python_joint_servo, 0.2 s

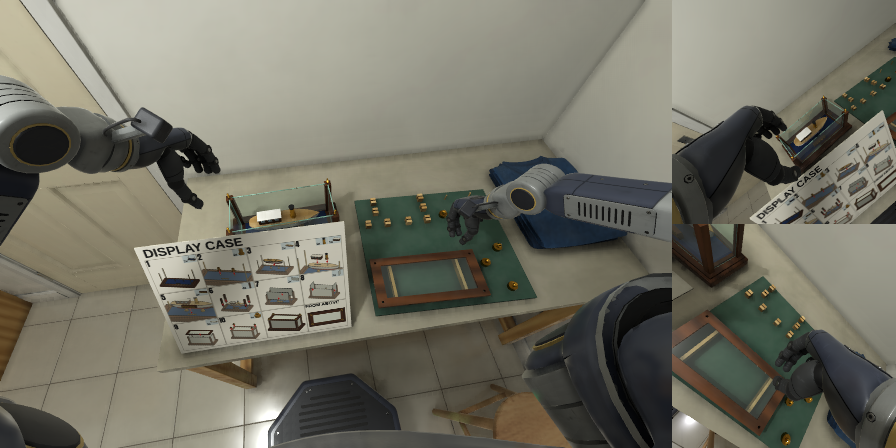R joints 74 91 -125 96 81 -33 20, 423 -361 967, -26 0 -96, 96 14 -26, 13, tips 15 33 124, 24 61 126, 6 61 125, -10 40 66, -22 39 59. L joints 57 73 -65 114 70 -84 40, 461 161 1199, -7 -21 -97, -98 22 3, 63, tips 15 -11 125, 21 -88 126, 4 -90 125, -12 -89 122, -28 -91 109. Torso joints 729. Base. Head -9 56. Camera 103 -11 1577, 54 -8 -83, -15 -99 0
right.servo_j([1.287, 1.593, -2.181, 1.668, 1.415, -0.585, 0.342])
right.gripper.move(0.013)
right.move_thumb(0.015, 0.033, 0.124)
right.move_index(0.024, 0.061, 0.126)
right.move_middle(0.006, 0.061, 0.125)
right.move_ring(-0.010, 0.040, 0.066)
right.move_little(-0.022, 0.039, 0.059)
left.servo_j([1.003, 1.269, -1.134, 1.991, 1.225, -1.463, 0.698])
left.gripper.move(0.063)
left.move_thumb(0.015, -0.011, 0.125)
left.move_index(0.021, -0.088, 0.126)
left.move_middle(0.004, -0.090, 0.125)
left.move_ring(-0.012, -0.089, 0.122)
left.move_little(-0.028, -0.091, 0.109)
torso.move(0.729)
base.move(0.000, 0.000, 0.000)
head.move(-0.149, 0.986)

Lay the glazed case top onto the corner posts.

right.servo_j([1.297, 1.565, -2.206, 1.651, 1.259, -0.625, 0.672])
right.move_index(0.024, 0.062, 0.125)
left.servo_j([0.816, 1.268, -1.191, 1.939, 1.103, -1.475, 0.958])
left.gripper.move(0.052)
left.move_thumb(0.016, -0.015, 0.124)
left.move_index(0.021, -0.085, 0.125)
left.move_middle(0.004, -0.087, 0.125)
left.move_ring(-0.012, -0.088, 0.122)
left.move_little(-0.027, -0.090, 0.109)
